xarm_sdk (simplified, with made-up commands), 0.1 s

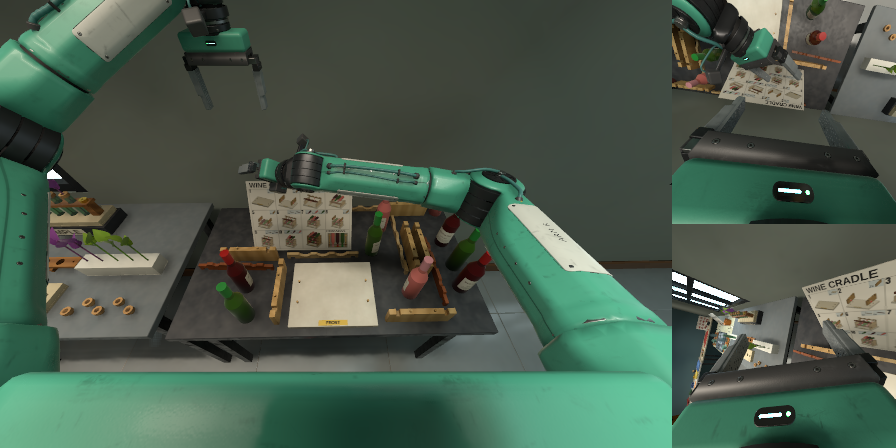R 650 208 428, 54 70 -47, 35 -69 -63, 110. L 652 219 626, 0 0 -100, 0 100 0, 110. Base. Head 0 49. Camera 135 1 826, 65 0 -76, 0 -100 0
right.set_servo_cartesian([650.1, 207.9, 427.8, -126.8, -37.8, -12.8])
right.set_gripper_position(850)
left.set_servo_cartesian([652.1, 219.0, 626.2, 180.0, -0.1, -180.0])
left.set_gripper_position(850)
base.move(0.0, 0.0, 0.0)
head.move(0.0, 49.3)

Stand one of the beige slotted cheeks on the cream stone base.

right.set_servo_cartesian([627.2, 217.8, 386.6, -141.8, -28.1, -9.3])
left.set_servo_cartesian([652.1, 219.2, 626.4, 180.0, -0.2, -180.0])
base.move(-0.1, -0.1, 0.0)
head.move(0.1, 49.4)
